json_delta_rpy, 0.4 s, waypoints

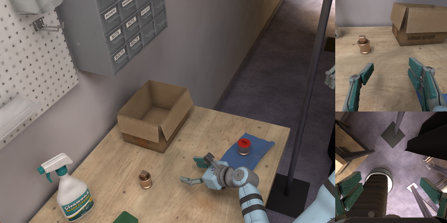R 553 -212 1054, 0 0 -100, 0 -100 0, 120. L 436 474 964, 76 47 -46, 55 -83 6, 78. Camera -279 694 1855, 75 -17 -64, -30 -95 -10

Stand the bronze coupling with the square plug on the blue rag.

{"right": {"position": {"x": -0.1, "y": -0.2, "z": 0.0}}, "left": {"position": {"x": 24.2, "y": 129.3, "z": -11.1}, "rotation": {"roll": 2.6, "pitch": 2.0, "yaw": 9.4}}}
